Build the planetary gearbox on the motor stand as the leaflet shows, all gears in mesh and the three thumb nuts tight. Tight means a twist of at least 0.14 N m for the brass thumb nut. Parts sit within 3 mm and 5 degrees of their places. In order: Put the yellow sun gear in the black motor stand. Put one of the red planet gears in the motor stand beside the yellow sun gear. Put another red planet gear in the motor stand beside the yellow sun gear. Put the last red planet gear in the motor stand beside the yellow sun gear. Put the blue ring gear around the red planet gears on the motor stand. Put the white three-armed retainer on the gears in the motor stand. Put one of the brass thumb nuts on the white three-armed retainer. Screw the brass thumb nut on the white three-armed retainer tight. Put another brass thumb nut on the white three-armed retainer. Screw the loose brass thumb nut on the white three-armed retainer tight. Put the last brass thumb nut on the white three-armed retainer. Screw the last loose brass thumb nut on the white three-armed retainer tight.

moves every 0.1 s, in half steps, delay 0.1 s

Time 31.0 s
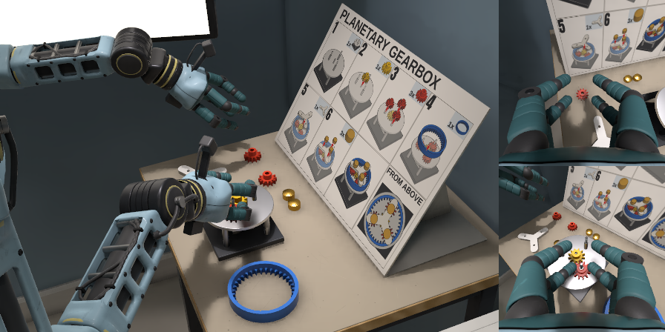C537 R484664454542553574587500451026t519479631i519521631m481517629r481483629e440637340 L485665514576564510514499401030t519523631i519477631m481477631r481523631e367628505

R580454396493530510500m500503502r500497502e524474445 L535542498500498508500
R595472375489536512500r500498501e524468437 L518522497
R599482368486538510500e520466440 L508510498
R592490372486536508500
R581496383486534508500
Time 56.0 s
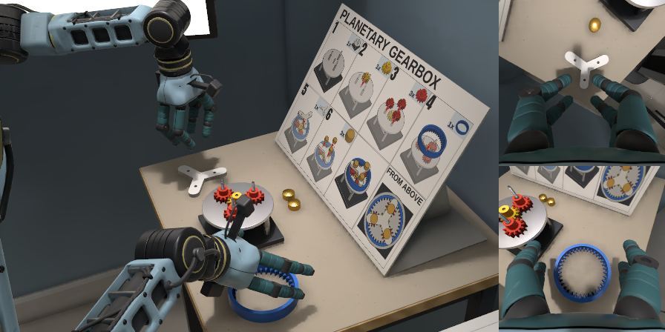C537 R495677425549566557576500435112t519434631i519566631m481566631r481434631e437630325 L462668503507600496443500418027t519521631i519478631m481478631r481522631e384619516

R498538499
R498530499
R499520498
R499514498
hold
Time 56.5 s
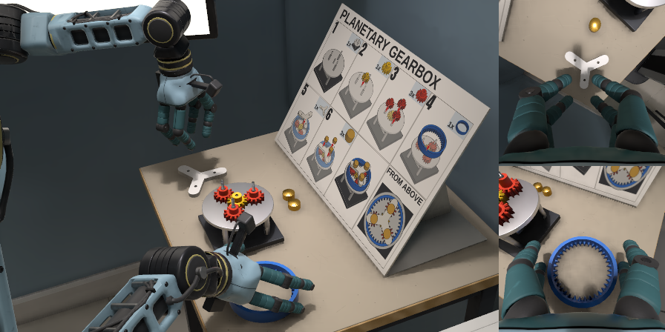C537 R495683425549566557576500435112t519434631i519566631m481566631r481434631e435631327 L462668503507600496443500418027t519521631i519478631m481478631r481522631e384619516

hold
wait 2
Rt500505500i500495500m500495500r500505500
hold
Rt500505500i500495500r500505500
Rt500504500i500495500m500501500r500499500
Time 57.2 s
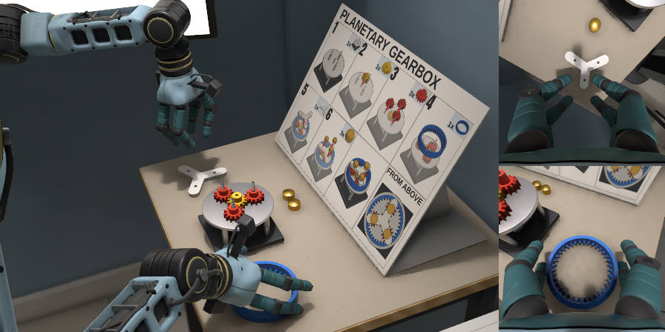C537 R495684425549566557576500435106t519439631i519561631m481563631r481437631e435631327 L462668503507600496443500418027t519521631i519478631m481478631r481522631e384619516

Rt500506502i500491503m500491503r500510503
Rt500513503i500480504m500478505r500522505
Rt500518503i500471503m500468504r500533504
hold
Rt500507500i500486500m500472503r500528503
Rt500485497i500522496m500498499r500502499
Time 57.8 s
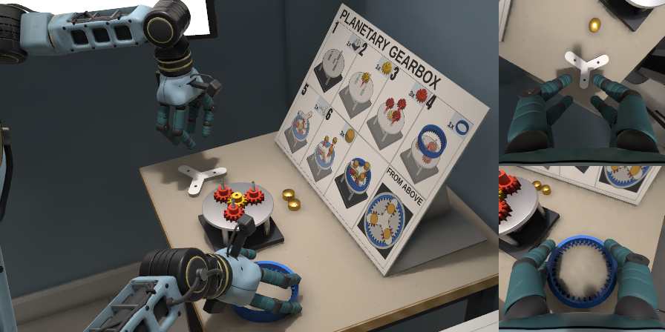C537 R495684425549566557576500435063t519457634i519536635m481560632r481440632e435631327 L462668503507600496443500418027t519521631i519478631m481478631r481522631e384619516

R498498499m500498498
R498492499m500497498r500503498
R499480498r500505499e510494493
R499464498m500495500
R500452500m500495501r500506501
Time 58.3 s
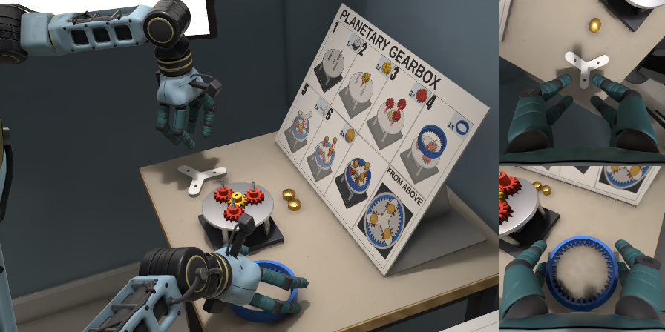C537 R495683425549566557576500435098t519442632i519556631m481561630r481439630e435631327 L462668503507600496443500418027t519521631i519478631m481478631r481522631e384619516

R498444501m500494502
R498450501m500494502r500506502
Rm500493503r500507503
hold
Rm500492503r500508503
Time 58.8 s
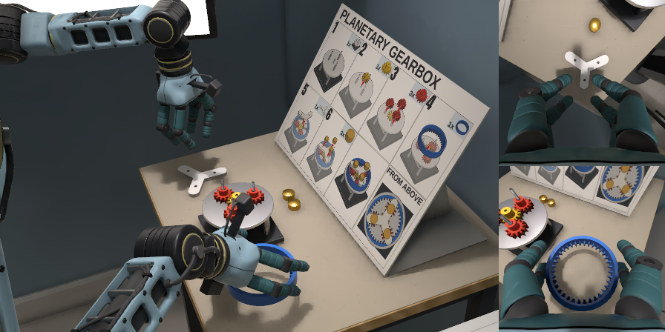C537 R495674425549566557576500435099t519442631i519558631m481561630r481440630e437630325 L462668503507600496443500418027t519521631i519478631m481478631r481522631e384619516

hold
Rm500491502
R500494500r500509502
R501480504500498500500m500490502
R501456510500494500500m500490502r500510503
R501424527502490501500e545496504
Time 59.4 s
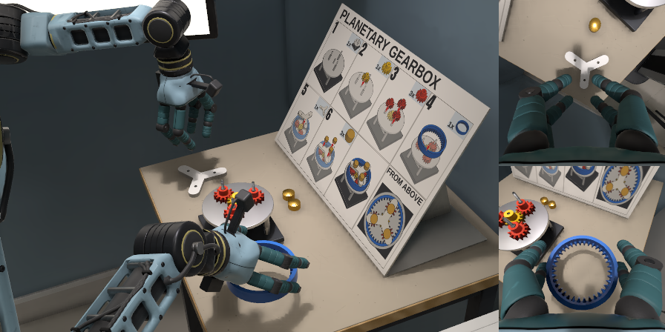C537 R495673425549566557576500435099t519442631i519558631m481560631r481439630e437629325 L462668503507600496443500418027t519521631i519478631m481478631r481522631e384619516

R499398546502486501500m500489502r500511503e557502519
R488392574502484501500r500512502e558518550
R478404598502486499500e549532584
R463438619499488498500m500488502r500513502
R456472629499490498500
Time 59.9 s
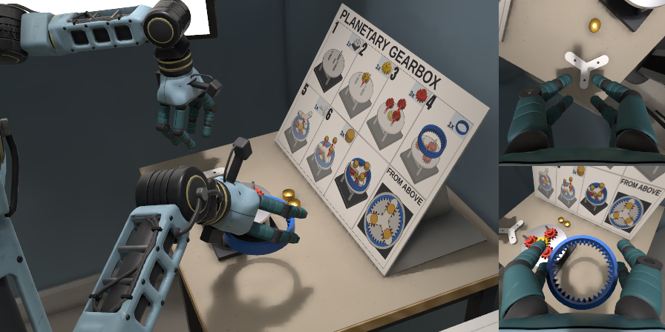C537 R495656436544565562581501442099t519442631i519558631m481560630r481440631e447631331 L463668503507600496443501418027t519521631i519478631m481478631r481522631e384619516

R455506625498490499500r500513502
R459528610500490500500m500487503
R469536580500490500500m500486503
R479532550r500514503e501506539
R488520524m500485503
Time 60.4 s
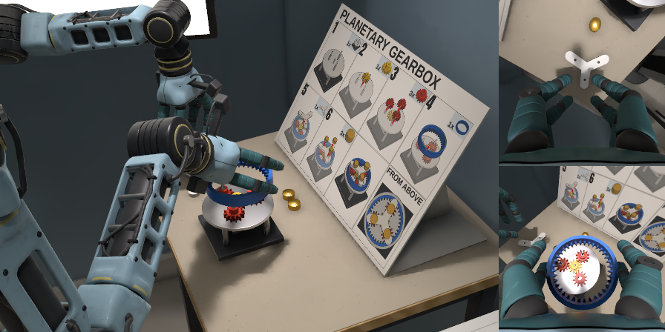C537 R487656459540566564585500447099t519442631i519558631m481560630r481440630e447638352 L462668503507600496443500418027t519521631i519478631m481478631r481522631e384619516

hold
R496504501m500484503r500515503
hold
Rm500484503
Rm500483503r500516503
